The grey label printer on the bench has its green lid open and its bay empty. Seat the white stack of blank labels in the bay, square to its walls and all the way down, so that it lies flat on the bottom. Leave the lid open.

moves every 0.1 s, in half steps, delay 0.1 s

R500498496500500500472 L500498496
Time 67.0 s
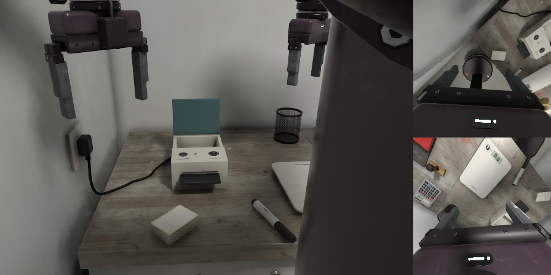C523 R556539425500600500434500425110e608442375 L464535359500600500566500575110e469434284

R497504486500500504500 L504492484
R493514471499498512500 L511484469
R483526452498494520500 L517474454
R469538432499492528500 L520466444
R456548423499488532500e553546490 L521466438
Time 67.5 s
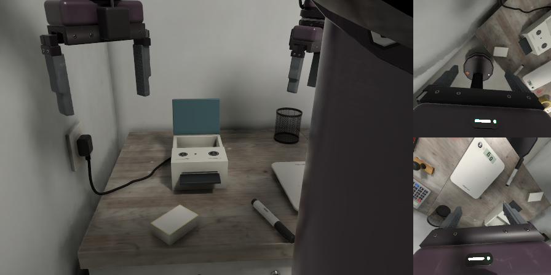C523 R552546416486599498438489422082e618449373 L467530350500600500566500575110e468429275

R446552424499482532500e535540496 L521468438
R437552429499480530500 L518468440
R430552434501478526500 L518466442
R426552440504474523500 L520466442
R425550444506470519500 L522466440
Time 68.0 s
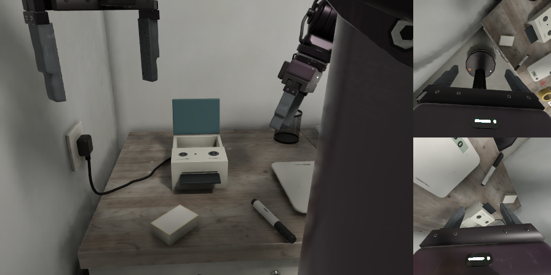C523 R534561397461592492460475412082e624462377 L473521334500600500566500575110e468422258

R429546450506470515500 L520468444
R436540457507472511500 L517474452
R443534468507474507500 L510484467
R448530474508476503500 L503492486
R450530477510476499500
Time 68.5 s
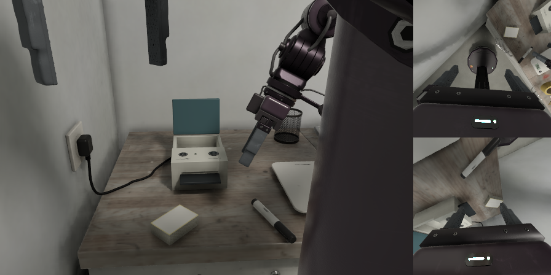C523 R517572386456589486487479403082e619495386 L477515324500600500566500575110e468420248

R446528476510474497500
R444526474511472495500 L500500496
R444526474515470494500e416568517
R446524474515470490500e411536525
R452520479516470486500e407518526
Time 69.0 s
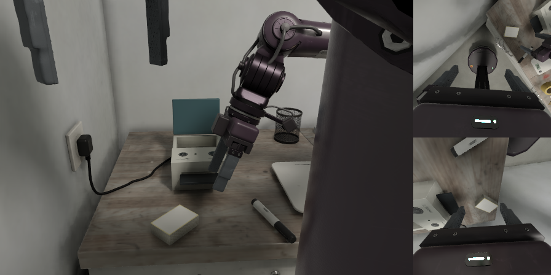C523 R503580381463592485512489401082e604518388 L477515324500600500566500575110e468420248

R459516486516472486500e411508523
R467514489514476485500e418500518
R473510489514478485500e422496514
R477506490514480485500e428484515
R481506490514480485500e428466519
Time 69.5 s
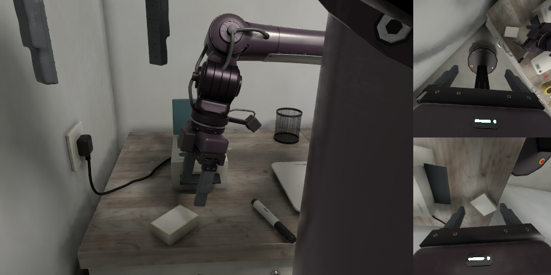C523 R492584377481598492537499407082e577518394 L477515324500600500566500575110e468420248

R481504492514480483500e428454517
R483504492514480481500e422448512
R485504490514480481500e419444508
R489504493516478480500e416442499
R492502495516478478500e411442489
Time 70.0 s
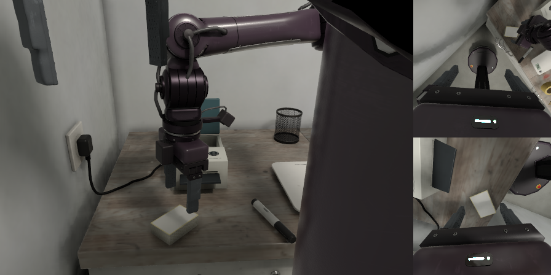C523 R487586376499600504555504417082e555504396 L477515324500600500566500575110e468420248

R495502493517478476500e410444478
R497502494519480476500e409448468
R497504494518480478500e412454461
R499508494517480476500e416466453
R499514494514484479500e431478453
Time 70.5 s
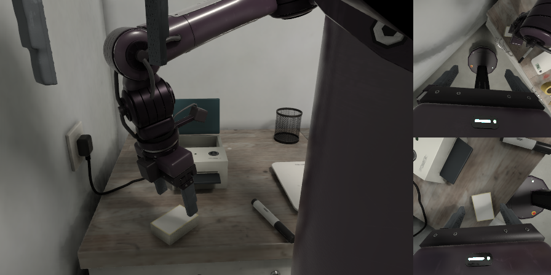C523 R486588375519596522572502430082e532490387 L477515324500600500566500575110e468420248

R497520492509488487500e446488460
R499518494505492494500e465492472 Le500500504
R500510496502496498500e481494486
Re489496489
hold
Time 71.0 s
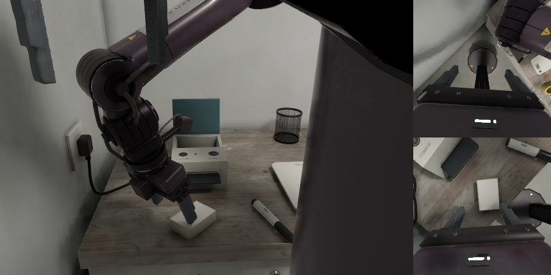C523 R485592374524593528576500435082e523487381 L477515324500600500566500575110e469420248

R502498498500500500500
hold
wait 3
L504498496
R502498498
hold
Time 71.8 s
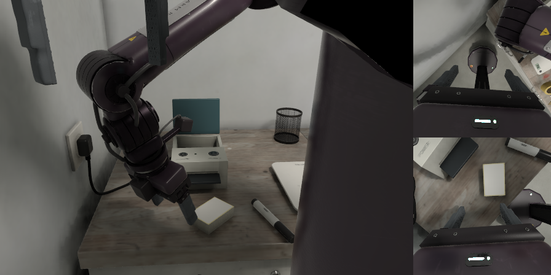C523 R485592373524593528576500435082e523487381 L477515324500600500566500575110e469420247

R502498498 L502498498
hold
R506498501
R521498506500502500500e508488505
R541500516e515470512
R562500527500504500500e526460519
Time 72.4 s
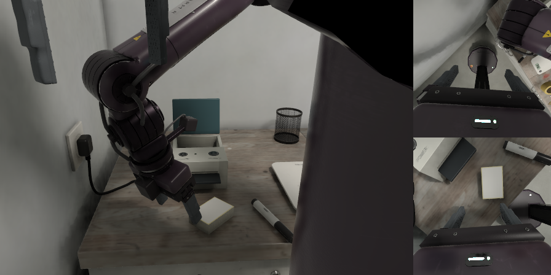C523 R490592375524593528576500435082e525484382 L477515324500600500566500575110e469420247

R575500530e539470528
R564498525500504500500
R541498514
R521498508
R510498503
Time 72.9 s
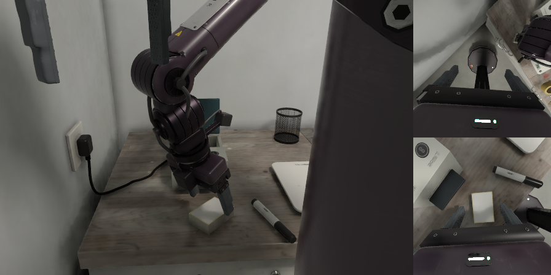C523 R504592382525593528574500433082e534479389 L478515324500600500566500575110e468419248

hold
hold
hold
R500506498
R500516496
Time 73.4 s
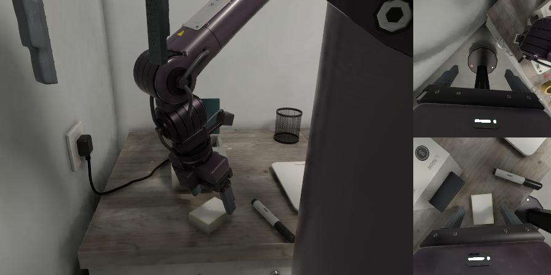C523 R504593382525593528574500433082e534479389 L477515324500600500566500575110e468419248

R500526496
R500530498500502500486
R500526496
R500520496
hold
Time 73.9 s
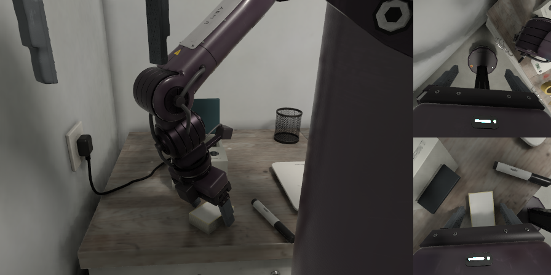C523 R504600381526593527573500432082e532485388 L477515324500600500566500575110e468419248

hold
R502498498500500500471
hold
hold
hold
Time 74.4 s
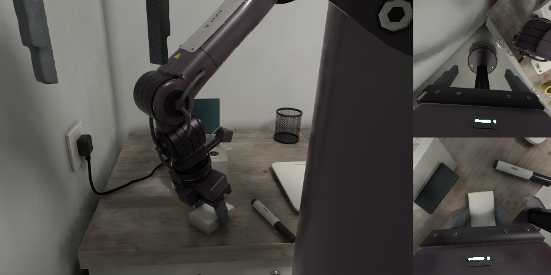C523 R504600381525593527573500432053e532485388 L477515324500600500566500575110e468419248

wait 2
R500480502500498500500
R500458504500494500500
R499432508500492500500e514452503
R499414514502490500500e520440502
R495410528500484498500e530440505
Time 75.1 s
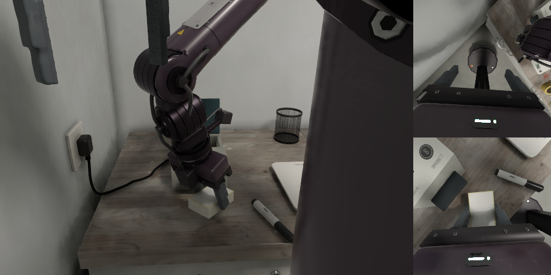C523 R503589383524593529577500436053e535478389 L477515324500600500566500575110e468419248

R493418546500478498500e536446506
R491440563500474500500e537458508
R490462575500470500500
R489482581502466500500
R489494583502466500500e533506513
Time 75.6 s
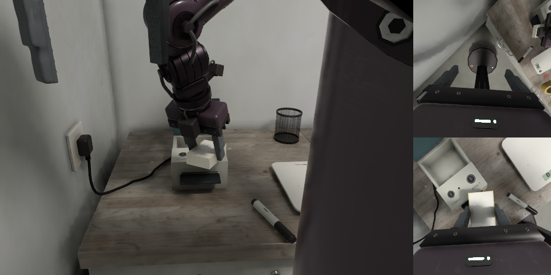C523 R500572402516593534592500460053e547464392 L477515324500600500566500575110e468420248

R489498581500466500500e536520520
R489498581500466500500e542532522
R487500581502466502500e540538522
R488502579502468502500e534538518
R485508581502468500500e527546515
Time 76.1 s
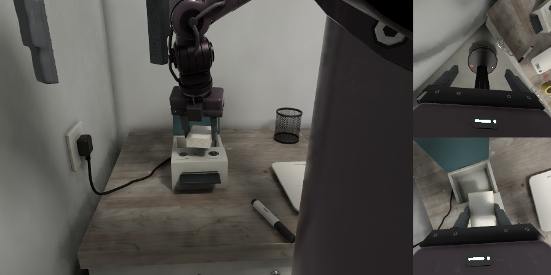C523 R496573425504593537600500491053e558472397 L477515324500600500566500575110e468419247

R486516577502470500500e515544510
R492520557500480500500e506536505
R496518534500490500500e500534504
R499510514
R500504502
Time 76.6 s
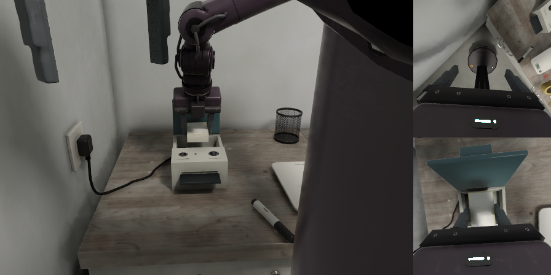C523 R494578440498593537600499507053e561481399 L477515324500600500566500575110e468419247

R500500498
hold
R500498496
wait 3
R499496494
hold
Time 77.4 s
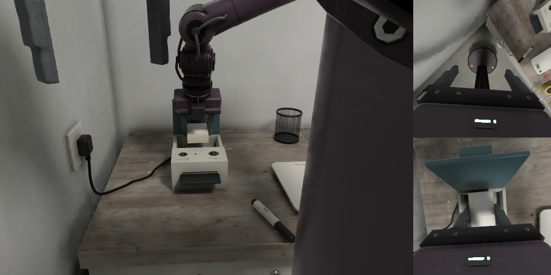C523 R494579440498593537600500507053e561482399 L477515324500600500566500575110e468420247

hold
hold
R500498496498500500500
R501502494494500501500
R501506494
R500508496498500500500
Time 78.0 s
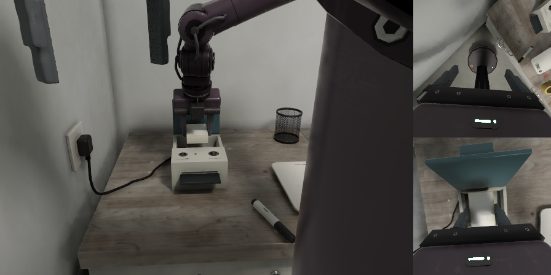C523 R494579439498594535600500507053e561482399 L477515324500600500566500575110e468420247

R500510496
R500508496
R500508496
R500508496
R502508496
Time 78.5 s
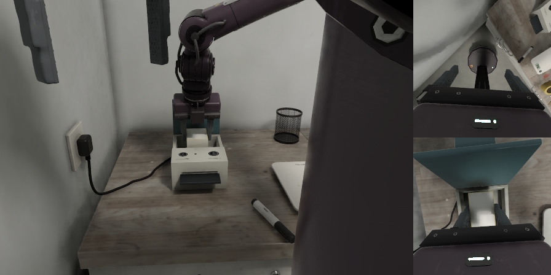C523 R494583439498594534600500507053e560484399 L477515324500600500566500575110e468420247

R502508498
R500508498
R500508496
R500508496
R500508498
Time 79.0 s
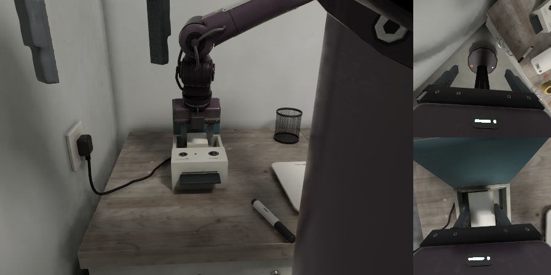C523 R494586439498594534600500507053e559485399 L477515324500600500566500575110e468420247

R500508498
R502508496
R502508496
R500508498
R500508498
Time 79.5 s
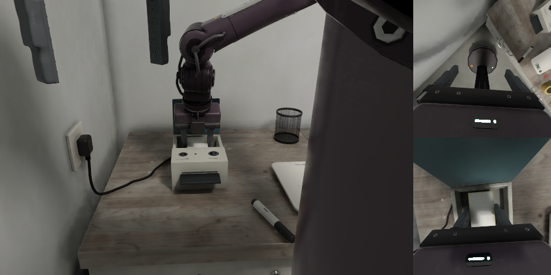C523 R494589439498594534600500507053e558487399 L477515324500600500566500575110e468420247

R500508498
R500508496
R500508496
R500496496
hold
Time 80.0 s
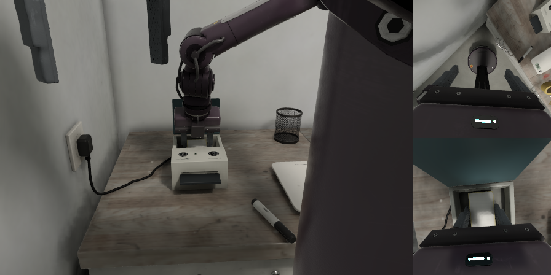C523 R494591439498594535600500507054e558488399 L478515324500600500566500575110e468420247

hold
hold
hold
hold
R502496496500500500517
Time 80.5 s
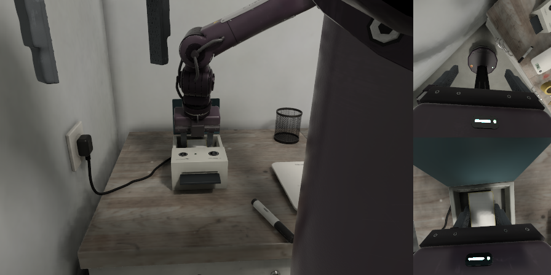C523 R494590440498594534600500507053e558488399 L477515324500600500566500575110e468420247

R500498496
hold
hold
hold
hold
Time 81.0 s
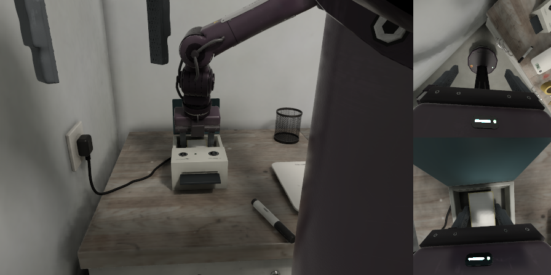C523 R494590439498594534600500507071e558488399 L477515324500600500566500575110e468420247

R502486498
R502468498
R501446494
R501422492
R502410480
